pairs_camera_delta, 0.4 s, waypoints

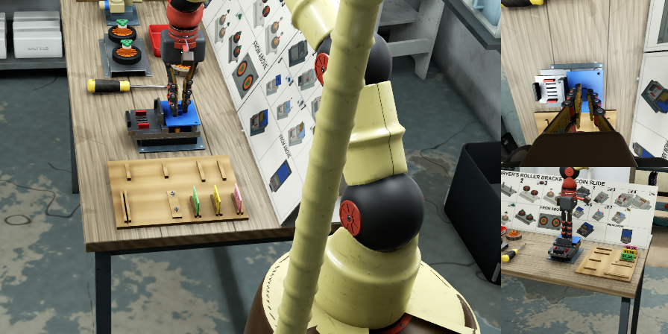R -161 -141 1882, -10 79 60, 97 -6 24, 11. Base. Camera 1113, 10 -80 -60

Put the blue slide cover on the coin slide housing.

position x=-1 y=+1 z=+2 rotation rx=+0.0 ry=-0.1 rz=+0.0 grip=-11
